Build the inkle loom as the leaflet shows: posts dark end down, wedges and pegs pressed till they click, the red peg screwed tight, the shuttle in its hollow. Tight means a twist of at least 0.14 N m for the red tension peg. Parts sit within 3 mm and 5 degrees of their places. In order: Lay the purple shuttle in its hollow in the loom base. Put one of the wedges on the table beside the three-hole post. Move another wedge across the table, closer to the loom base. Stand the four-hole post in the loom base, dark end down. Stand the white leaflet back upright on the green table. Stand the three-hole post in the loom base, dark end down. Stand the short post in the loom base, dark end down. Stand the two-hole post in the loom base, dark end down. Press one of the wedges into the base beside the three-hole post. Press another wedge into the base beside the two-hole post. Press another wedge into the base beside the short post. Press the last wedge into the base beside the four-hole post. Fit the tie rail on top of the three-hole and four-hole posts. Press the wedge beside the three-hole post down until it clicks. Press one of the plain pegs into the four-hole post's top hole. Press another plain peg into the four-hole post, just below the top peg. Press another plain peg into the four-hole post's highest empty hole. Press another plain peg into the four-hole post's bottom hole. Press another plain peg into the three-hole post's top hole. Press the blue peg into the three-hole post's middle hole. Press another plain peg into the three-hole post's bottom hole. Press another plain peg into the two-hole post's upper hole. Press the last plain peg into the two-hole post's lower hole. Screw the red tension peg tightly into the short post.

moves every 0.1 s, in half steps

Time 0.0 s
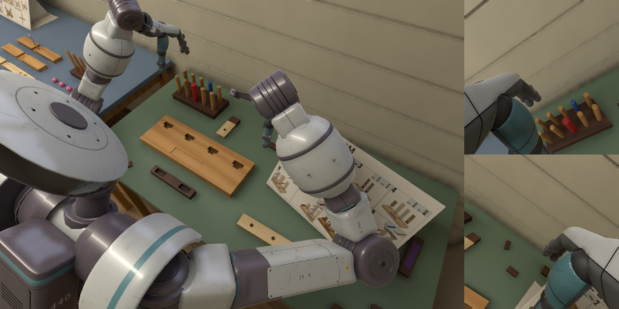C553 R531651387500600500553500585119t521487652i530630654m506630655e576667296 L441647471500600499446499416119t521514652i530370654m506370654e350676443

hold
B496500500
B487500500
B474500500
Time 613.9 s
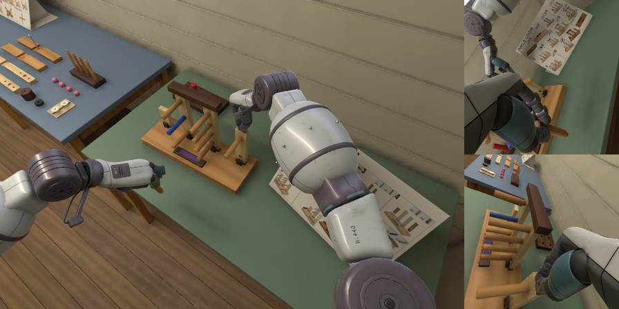C553 R505658394499600500454500589000t519551653i525563655m509556578e552613265 L439663347503593538406515470006t521456652i534434654m509427654e323633253

L581500534513472472500t500485495m499511495
L571508531508472469500
L559516527503474469500
L552520525501474468500
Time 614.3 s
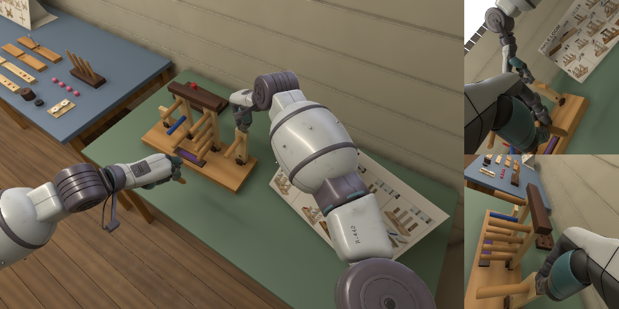C553 R505658394499600500454500589000t519551653i525563655m509556578e552613265 L452663352513589543418534454005t521456652i534434654m508427654e327635258

L546526526498474467500
L541528523497476465500
L534532523496476465500e505514509
L529532521494476466500
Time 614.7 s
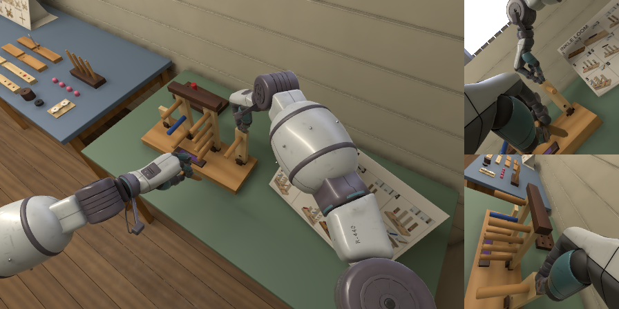C553 R505658394499600500454500589000t519551653i525563655m509556578e552613265 L460668355526586544437550440005t521456652i534434654m508427654e329638261

L527534522492476467500
L527534520492476467500
L525536521492476467500
L524534519492478467500
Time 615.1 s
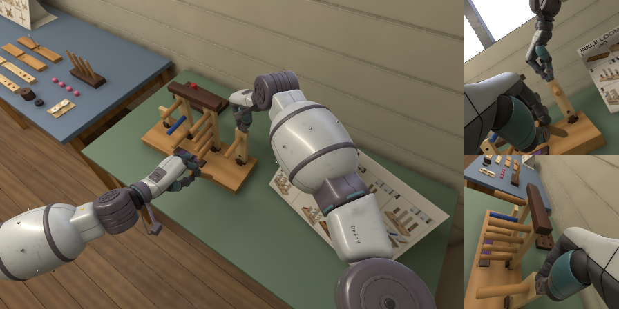C553 R505658394499600500454500589000t519551652i525563655m509556578e552613265 L466673358538581544460557428005t521456652i534434654m508427654e331643263

L523536517492478467500
L523536517492476467500
L523536517492476467500
L523534517493476469500
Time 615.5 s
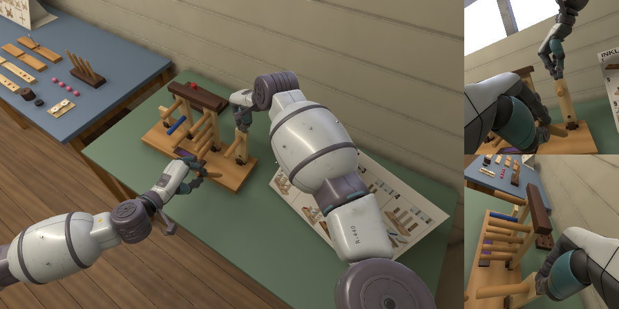C553 R505658394499600500454500589000t519551652i525563655m509556578e552613265 L471678360549574546486559421005t521456652i534434654m508427654e334651266

L523532515493476469500
L522532513493474469500e529544519
L521532511493474469500e531542520
L521530511493474469500
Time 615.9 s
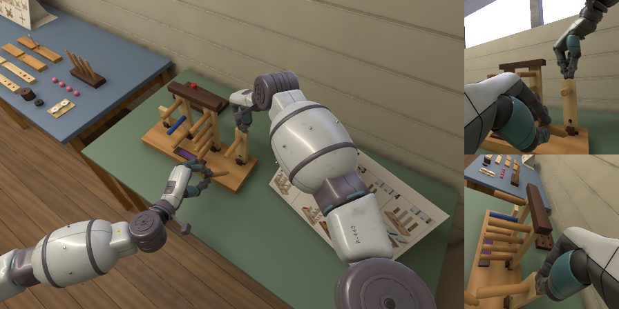C553 R505658394499600500454500589000t519551652i525563655m509556578e552613265 L475683361556565552512555418005t521456652i534434654m508427654e340660270

L519528510493474469500
L518528508493474469500
L517526504493472471500
L517526504493472471500
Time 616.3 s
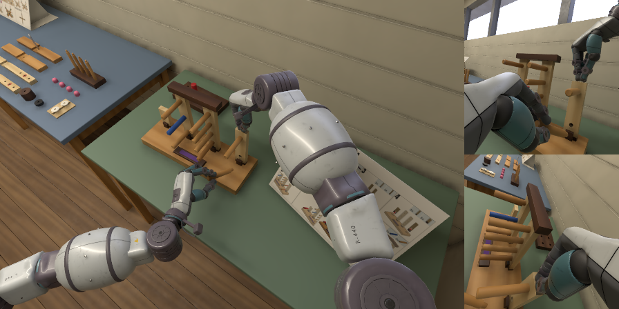C553 R505658394499600500454500589000t519551652i525563655m509556578e552613265 L478686362559555560538546420005t521456652i534434654m508427654e346670273

R505544507 L517524506493472471500e546548519
L515526507491472471500
L517526506491474471500
L517528506491474469500
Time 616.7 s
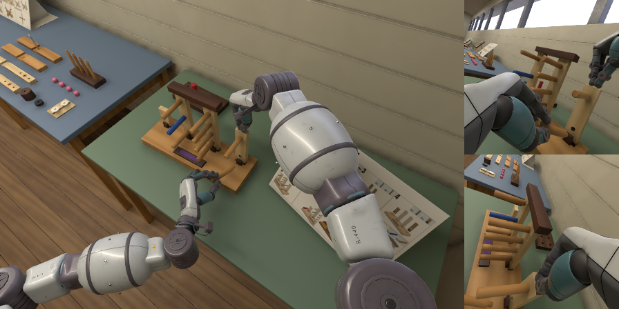C553 R505658394499600500454500589000t519551652i525563655m509556578e552613265 L481689362558545568560532427005t521456652i534434654m508427654e355680276

L518526508493474469500
L518528508493474469500e555550511
L518526508493474469500e555546511
L519526510491476471500e556546507
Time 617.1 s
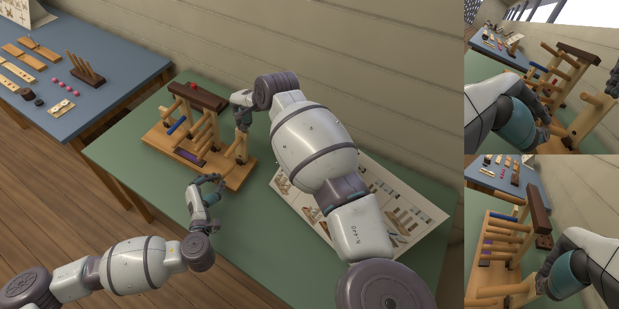C553 R505658394499600500454500589000t519551652i525563655m509556578e552613265 L484692362555536576577513438005t521456652i534434654m508427654e365690278

L521524516493480475500e559558499
L521520522494484479500t500488496i499503499m500510495e559562493
L521516526495490487500t500486496m500511495e548546497
L520510531t500488496m500510495e536520504
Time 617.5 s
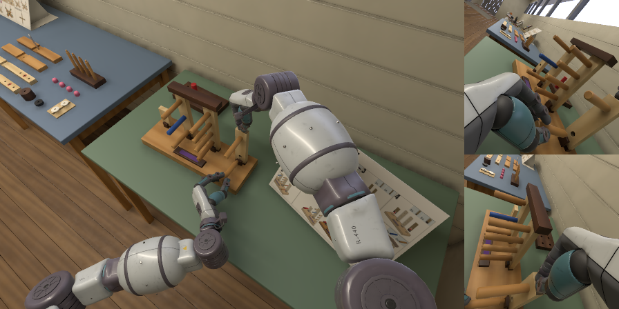C553 R505658394499600500454500589000t519551652i525563655m509556578e552613265 L487695366552532579584500445006t521456653i534434654m509427654e376700277

L514508525500498500500t500490497i499502499m500508496e520504507
hold
Lm499508497
hold
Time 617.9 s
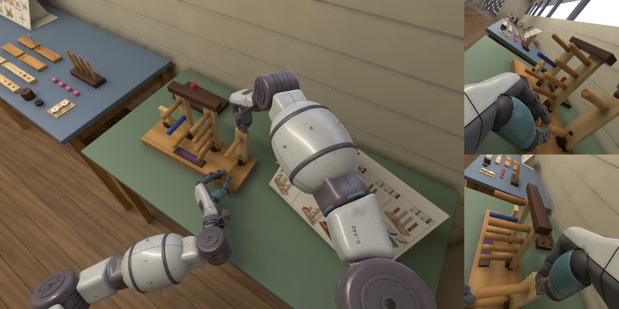C553 R505658394499600500454500589000t519551652i525563655m509556578e552613265 L489695367551532580584501446006t521456653i534434654m509427654e378701278

hold
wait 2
L502508510
L502512512
L502512512
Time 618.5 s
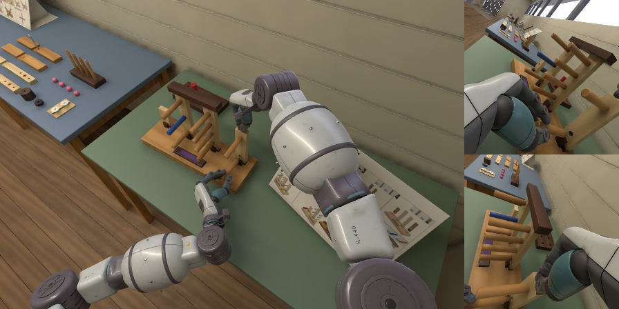C553 R505658394499600500454500589000t519551652i525563655m509556578e552613265 L489695368551532580584501446006t521456653i534433654m509427654e379701278

hold
hold
L502508506
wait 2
L501506504501502497500e497506493
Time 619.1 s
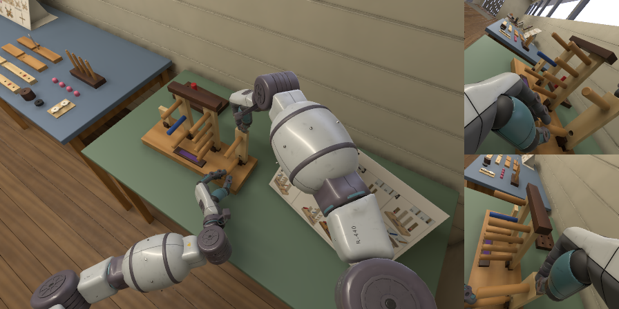C553 R505658394499600500454500589000t519551652i525563655m509556578e552613265 L489696368551532580584501446006t521456653i534433654m509427654e379701278

L501502502503502497500e497516486
L501502502503502497500e497522482
L501502502503502497500e498522484
L500504504e498512488
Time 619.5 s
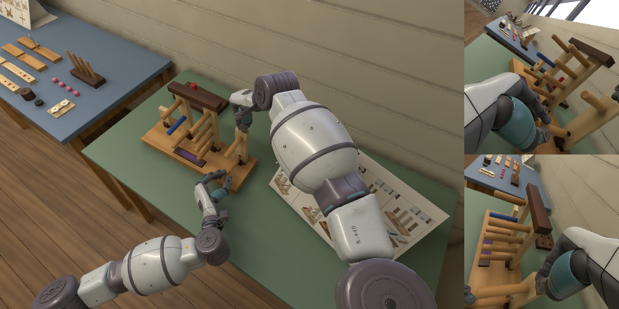C553 R505658394499600500454500589000t519551652i525563655m509556578e552613265 L489694367553528580583500444006t521456653i534433654m509427654e379705275

Le498506494
hold
hold
hold
L503506507502500499500
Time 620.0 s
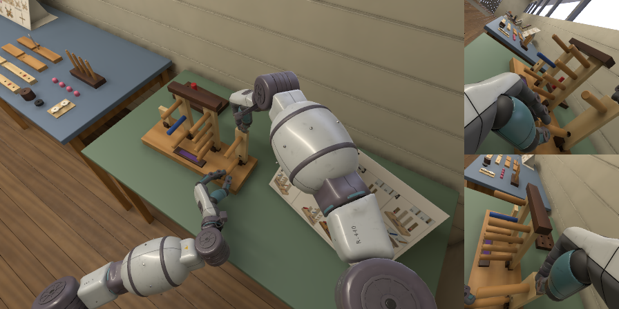C553 R505658394499600500454500589000t519551652i525563655m509556578e552613265 L489694367554528580583500444006t521456653i534433654m509427654e378705274

L503508507504502499500e502516489
L503512507505502496500e506526481
L503514507505500496500e507528480
L504510509506500498500e508520486
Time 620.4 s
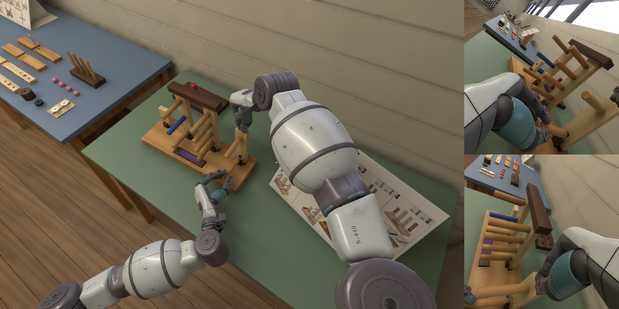C553 R505658394499600500454500589000t519551652i525563655m509556578e552613265 L489695368555523580583500444006t521456653i534433654m509427654e379709272

L504510509502500499500
L504508511
L504506511
L504506511
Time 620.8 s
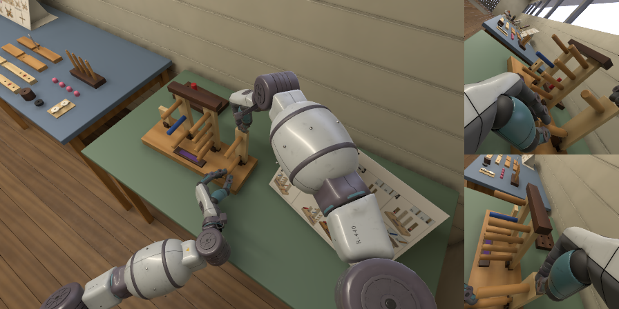C553 R505658394499600500454500589000t519551652i525563655m509556578e552613265 L490695368555523580583500444006t521456653i534433654m509427654e380710271

L504508511
L504508511
L504508511
L504506511
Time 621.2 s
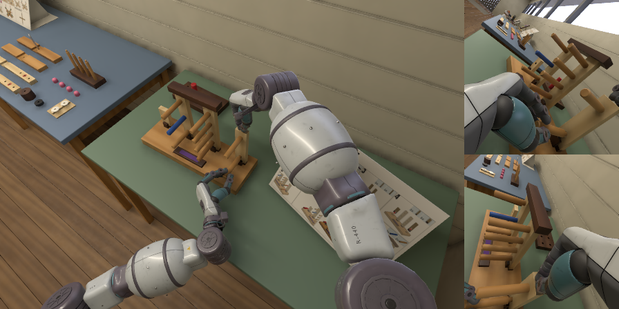C553 R505658394499600500454500589000t519551652i525563655m509556578e552613265 L490695369555523580583500444006t521456653i534433654m509427654e381711271

L504506511
L504508511t500489497m500509496
Lt500487496i499503499
L504508509t501485495i499504499m500510495
Lt501484495
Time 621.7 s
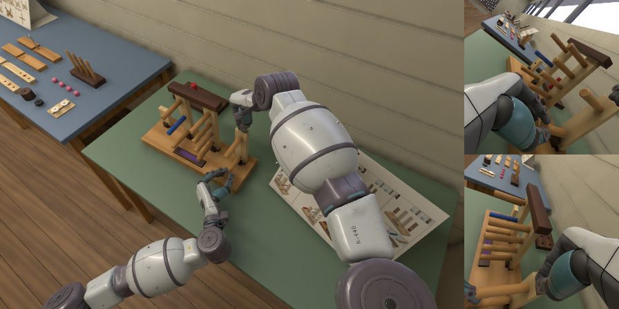C553 R505658394499600500454500589000t519551652i525563655m509556578e552613265 L490695370555523580583500444006t521456653i533434654m509427653e382711272

hold
hold
hold
L503506507
L504506509
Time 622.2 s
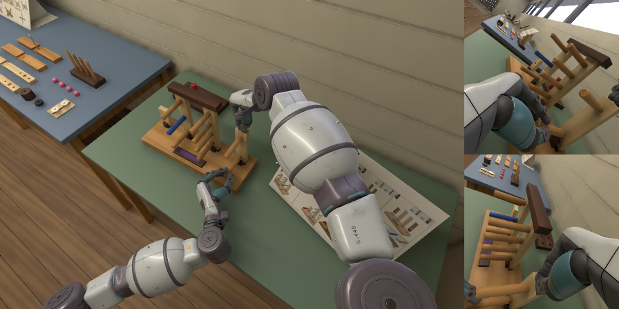C553 R505658394499600500454500589000t519551652i525563655m509556578e552613265 L491694370555523580583500444005t521456653i534434654m509427653e382711272

L505506513
L507508514
L507508514
L507510512
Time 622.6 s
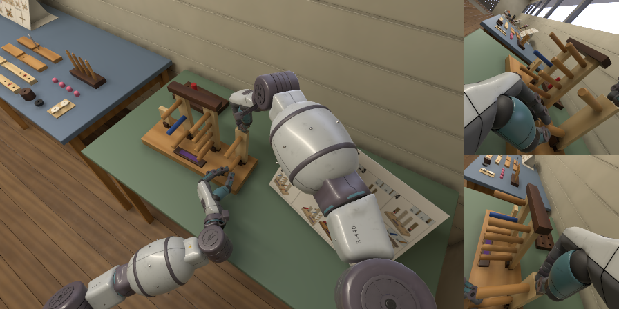C553 R505658394499600500454500589000t519551652i525563655m509556578e552613265 L491694371555523580583501444005t521456653i534434654m509427653e382711272

L506510515
L506510517
L508508516
L509508518
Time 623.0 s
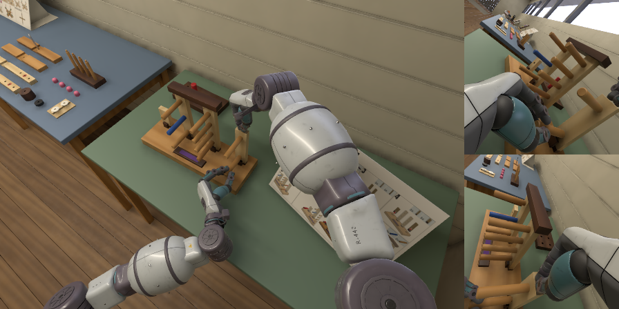C553 R505658394499600500454499589000t519551652i525563655m509556578e552613265 L491694371555523580583501444005t521456653i533434654m509427653e383711272

L509510518
R503544507 L510510520
L511510517
hold
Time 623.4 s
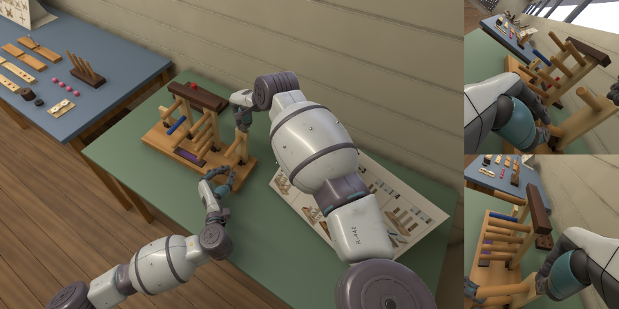C553 R505658394499600500454499589000t519551652i525563655m509556578e552613265 L492694372555523581583500444005t521456653i533434654m509427653e384711272

L503508507
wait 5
Lt501490497i499502499m499506498
Lt500498500i500501500m500501500
L503510507t500501500i500499500m500499500
hold
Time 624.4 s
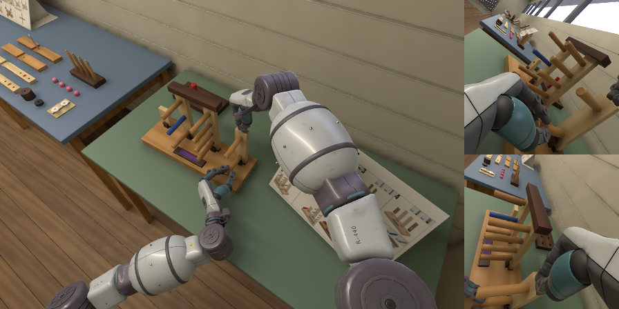C553 R505658394499600500454500589000t519551652i525563655m509556578e552613265 L492694372555523581583500444007t521457653i534434654m509426654e384711272

Lt500501500i500498500m500499500
Lm500499500
L503508507t500504500i500495500m500496500
Lt500509500i501487500m500491500
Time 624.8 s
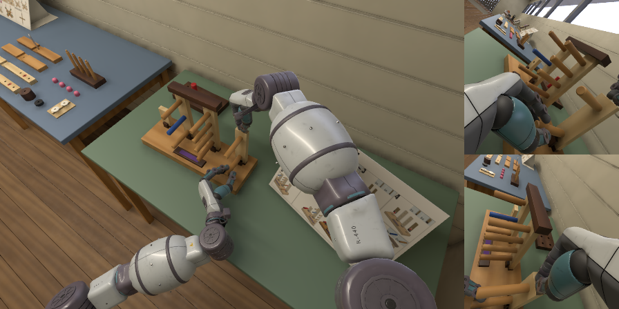C553 R505658394499600500454500589000t519551652i525563655m509556578e552613265 L492694372555523580583500444013t521460653i534430654m509423653e384711272

Li500484500m500489501
Lt500504500i500488500m500494501
Li499496500m500500501
Li500501500m500503500
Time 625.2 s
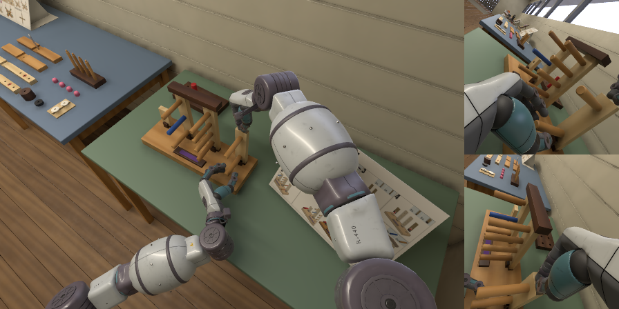C553 R505658394499600500454500589000t519551652i525563655m509556578e552613265 L492695372555523580583500444030t521466653i534416654m509415655e384711272

Lm500503500
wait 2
R503542507
R502532506
R501524504
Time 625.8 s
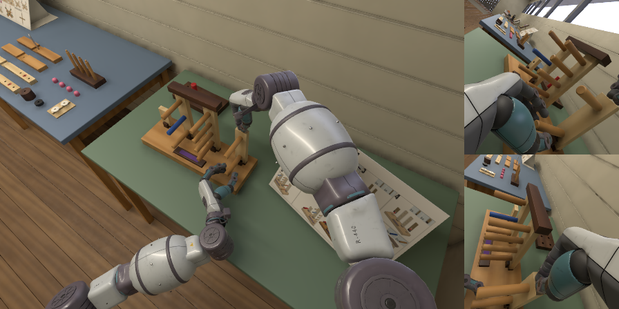C553 R505658394499600500454500589000t519551652i525563655m509556578e552613265 L492695372555523580583500444027t521466653i534418654m509418654e384711272

R501520502
R500516500
R500514500
R500512500
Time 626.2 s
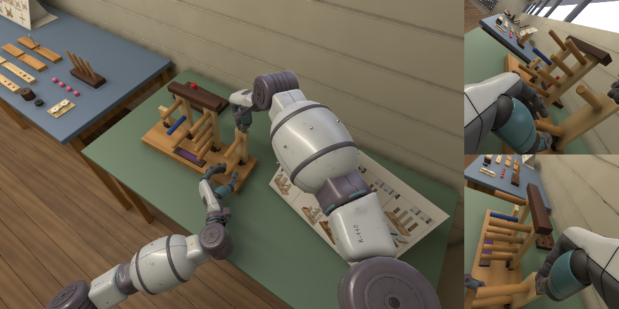C553 R505658394499600500454500589000t519551652i525563655m509556578e553612265 L492695373555523580583500444027t521466653i534418654m509418654e384711272

R500510500
hold
hold
R500508500
hold
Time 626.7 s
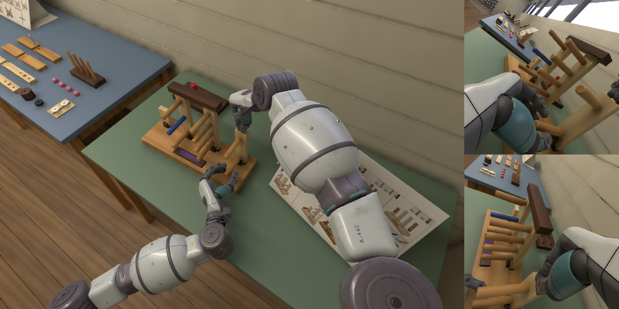C553 R505658393499600499454500589000t519551652i525563655m509556578e553612265 L492695373555523580583500444027t521466653i534418654m509418654e384711272

R499508498
hold
R500508500
R501506502
R501504502
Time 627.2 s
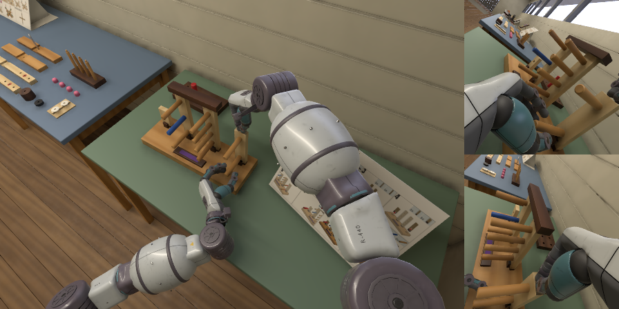C553 R505658393499600499454500589000t519551652i525563655m509556578e554612264 L492695373555523580583500444027t521466653i534418654m509418654e384711272

R501502502
R500498500
R500494500
R500490500
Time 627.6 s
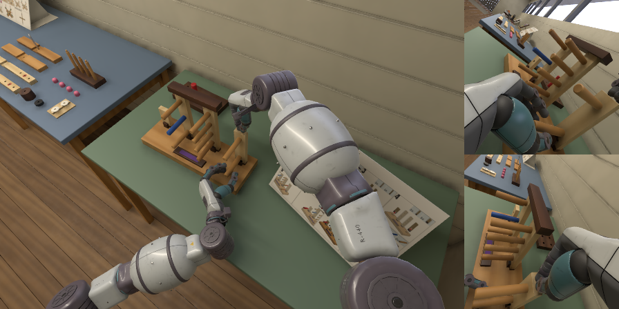C553 R505657393500600499454501589000t519551652i525563655m509556578e554611264 L492695373555523580583500444027t521466653i534418654m509418654e384711272

R500488500
R500492500
hold
hold
hold
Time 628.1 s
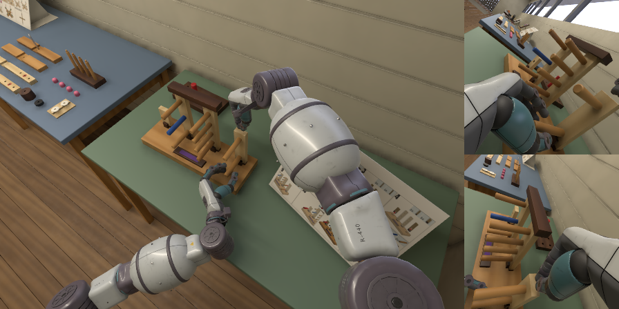C553 R505656393500600499454501589000t519551652i525563655m509556578e553611264 L492695373555523580583500444027t521466653i534418654m509418654e384711272

hold
R500482500 L489498483
R500464500 L479494467
R497446499 L465474458502500499500e456490486
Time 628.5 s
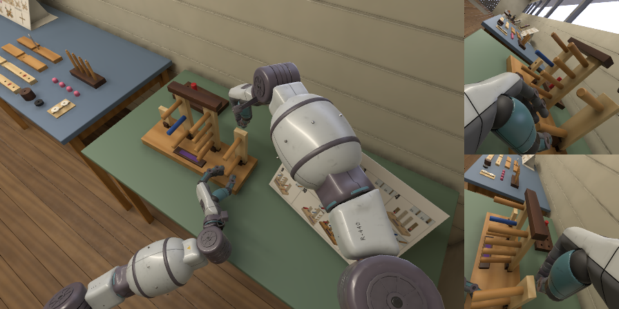C553 R505651393500600499454500589000t519551652i525563655m509556578e552609264 L490695369555523580583500444027t521466653i534418654m509418654e381712271

R493444498 L457448460e451476495
R497450499 L452422473e450464504
R503464501 L451410484e456460508
R504484500 L453400494e463456514
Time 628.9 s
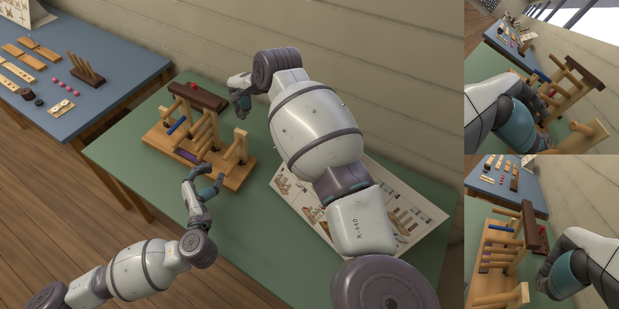C553 R505642393500600499454500589000t519551652i525563655m509556578e548605264 L480679364555522581583500444027t521466653i534418654m509418654e372706271

L454400496e465454515
R500500500 L454400498e468452516
L454398498e470450516
L454398498e471450515
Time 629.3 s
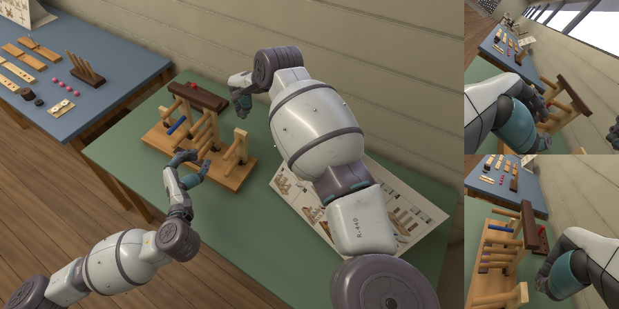C553 R505642393500600499454501589000t519551652i525563655m509556578e548605264 L471659363555522580582500443027t521466653i534418654m509418654e366696274

L454400498e471450515
L452402499e471450513
L449402500e470448511
L446402499e468448506
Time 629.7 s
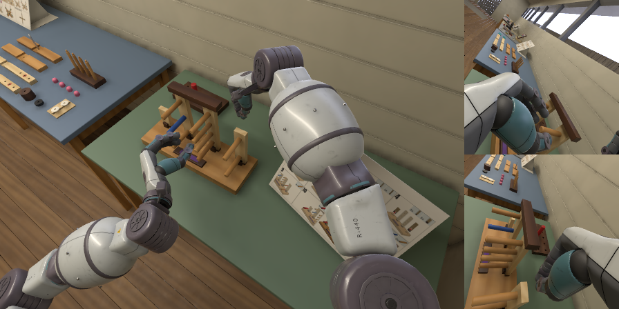C553 R505642393500600499454501589000t519551652i525563655m509556578e548605264 L461639363555522580583500444027t521466653i534418654m509418654e360686276

L443406496e464448501
L437410496e459448494
L430416496e453448488
L422422497e442448477
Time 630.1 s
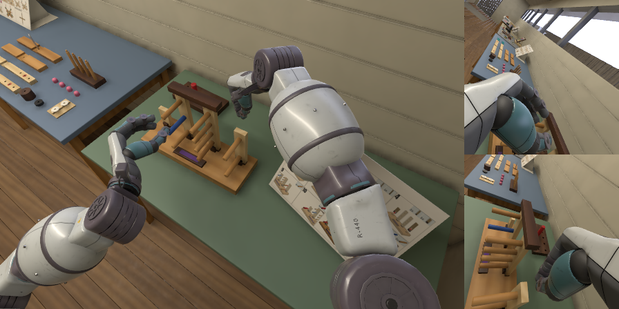C553 R505642393500600499454500589000t519551652i525563655m509556578e548605264 L450623362555522580583500444027t521466653i534418654m509418654e352675276

L413434496e433448463
L402454496e416448442
L396474496e404444421
L404496500e402442409
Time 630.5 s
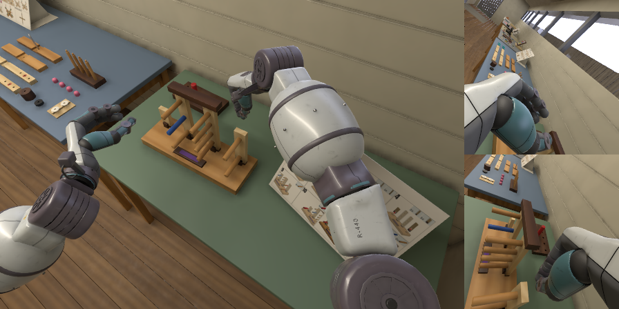C553 R505642393500600499454500589000t519551652i525563655m509556578e548605264 L429613362555522581583500444027t521466653i534418654m509418654e337665265

L415508502
L429518503
L445522506e434418420
L458528507e445388427
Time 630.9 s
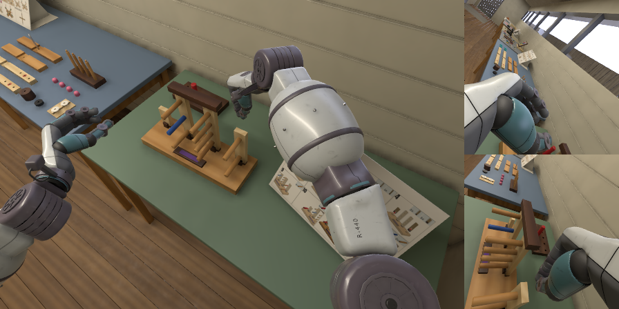C553 R505642393500600499454500589000t519551652i525563655m509556578e548605264 L415617363555522581583500444027t521466653i534418654m509418654e321650247

L465530509
L463530510501502502500e468350431
L459548515e480374441
L448566522498500501500
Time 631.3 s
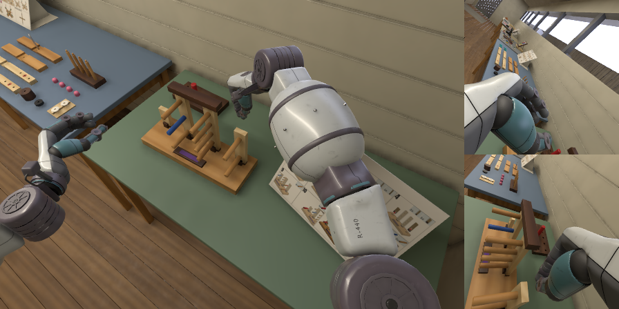C553 R505641393500600499454500589000t519551652i525563655m509556578e548605264 L408625365556522580582501443027t521466653i534418654m509418654e314624235

L450576525
L458568524e494494485
L470552518e495508491
R500500500 L479536512
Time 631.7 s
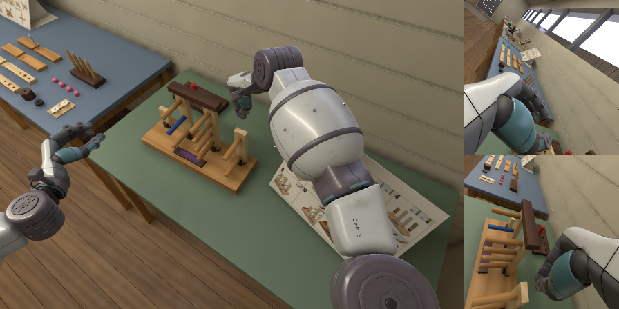C553 R505642393500600499454501589000t519551652i525563655m509556578e548605264 L400638369555522580582500443027t521466653i534418654m509418654e313620231

L488518507
L496508501
hold
hold
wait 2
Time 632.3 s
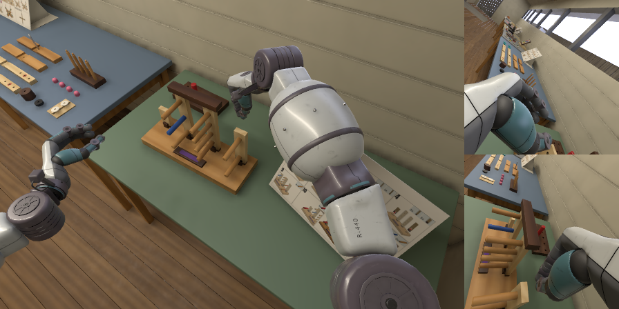C553 R505642393500600499454501589000t519551652i525563655m509556578e548605264 L399639370555523580582500443027t521466653i534418654m509418654e313620230

hold
L499498498
L499494496
L499492496
hold
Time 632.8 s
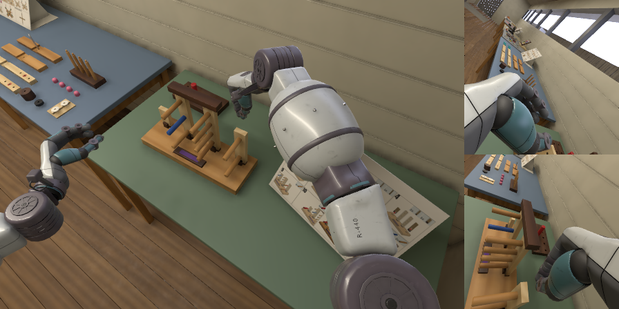C553 R505642393500600499454501589000t519551652i525563655m509556578e548605264 L398638369555523580582500443027t521466653i534418654m509418654e313619230

hold
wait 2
B500502499
B500504498
B500506497
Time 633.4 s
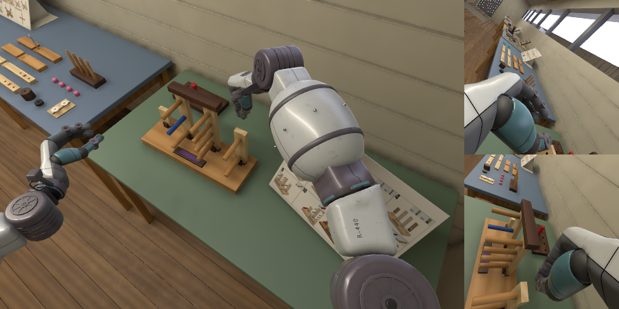C553 R505642393500600499454500589000t519551652i525563655m509556578e548605264 L399638369555523580582500443027t521466653i534418654m509418654e313619230

L498502501 B500509496
B500512494
B500514493
B500516492
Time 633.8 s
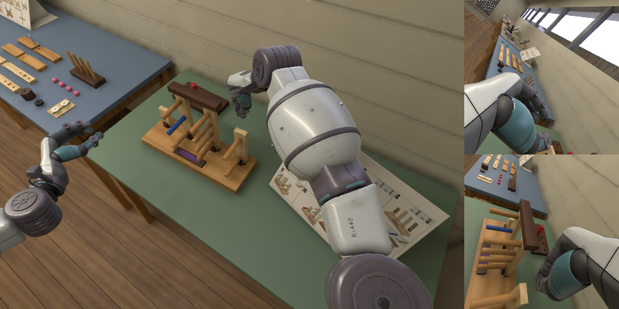C553 R504642394500600499456500590000t519551652i525563655m509556578e546605265 L398638372556523579581500442027t521466653i534418654m509418654e310619234

B500518491
B501521489
B501523489
B500526488
